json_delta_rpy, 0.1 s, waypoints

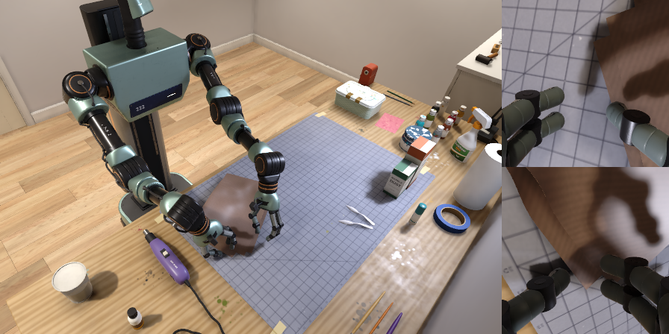R 688 -163 31, 20 37 -91, 14 91 40, 24, tips 0 -21 145, 12 20 146, -12 20 146. L 735 -32 34, 29 -32 -90, -96 -13 -26, 34, tips 0 26 145, 12 -25 147, -12 -25 146. Camera 1114 -515 916, -49 52 -70, 70 71 4

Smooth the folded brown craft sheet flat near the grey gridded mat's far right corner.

{"right": {"position": {"x": 1.6, "y": 3.5, "z": -2.4}, "rotation": {"roll": -0.4, "pitch": 0.2, "yaw": -0.7}, "grip": 0.20, "thumb": {"thumb_x": 0.0, "thumb_y": 0.1, "thumb_z": -0.5}, "index": {"index_x": 0.0, "index_y": 0.7, "index_z": -0.3}, "middle": {"middle_x": 0.0, "middle_y": 0.3, "middle_z": 0.1}}, "left": {"position": {"x": 0.8, "y": -0.4, "z": -4.8}, "rotation": {"roll": 0.0, "pitch": -0.1, "yaw": 0.0}, "thumb": {"thumb_x": 0.0, "thumb_y": 0.2, "thumb_z": -0.3}, "index": {"index_x": 0.0, "index_y": -0.5, "index_z": -0.5}, "middle": {"middle_x": 0.0, "middle_y": -0.3, "middle_z": 0.1}}}
